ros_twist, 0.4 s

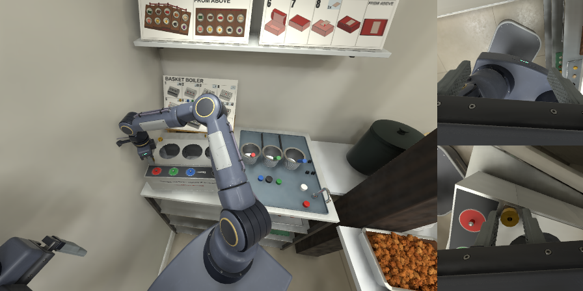R 569 -167 161, 0 0 -100, 91 -41 0, 33. L 251 157 381, 0 0 -100, 34 -94 0, 110. Base. Head -47 48. Camera 26 -57 766, 45 -49 -74, -73 -68 0

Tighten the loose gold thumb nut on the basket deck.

right_twist: {linear: {x: -0.001, y: 0.000, z: -0.001}, angular: {x: 0.01, y: 0.01, z: 2.07}}
right_gripper: {position: 0.033}
left_twist: {linear: {x: 0.000, y: 0.000, z: 0.000}, angular: {x: 0.00, y: 0.00, z: 0.00}}
left_gripper: {position: 0.110}
cmd_vel: {linear: {x: 0.000, y: 0.000}, angular: {z: 0.000}}
head: {pan: 0.00, tilt: 0.00}
